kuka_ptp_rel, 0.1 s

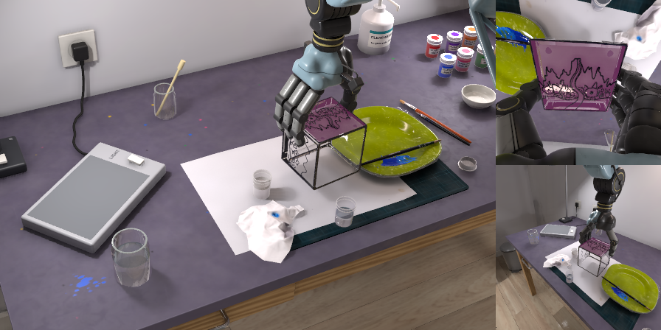R joints 19 60 12 72 -14 49 -100, 868 -177 143, 0 0 -100, -10 100 0, 118, tips 0 -74 176, 30 67 178, 0 68 178, -30 68 178. Torso joints 598. Camera -116 493 1000, 68 -35 -64, -44 -90 3

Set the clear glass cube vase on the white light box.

PTP_REL {A1 -0.01, A2 0.06, A3 0.00, A4 -0.09, A5 0.00, A6 0.05, A7 -0.01}
GRIP(103.2)
